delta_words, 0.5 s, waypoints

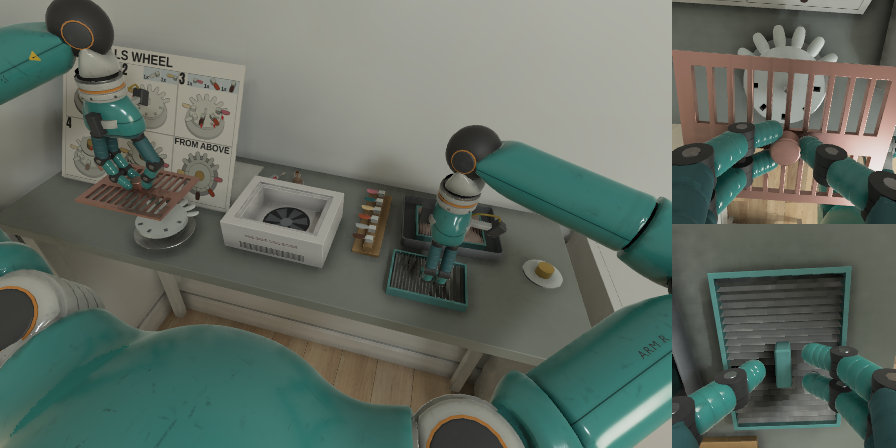R 200 483 436, 0 100 0, -23 0 -97, 26, tips 0 -22 146, 12 21 147, -12 21 146. L -319 379 516, 0 100 0, 97 0 -24, 11, tips 0 18 145, 12 -9 146, -12 -11 146. Base. Camera 1326, 4 67 74, 100 -6 0

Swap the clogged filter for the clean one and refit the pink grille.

R left 2 down 8 away 2 open 1i500500500m500500500 L right 0 close 11t500480491i500514493m500520490
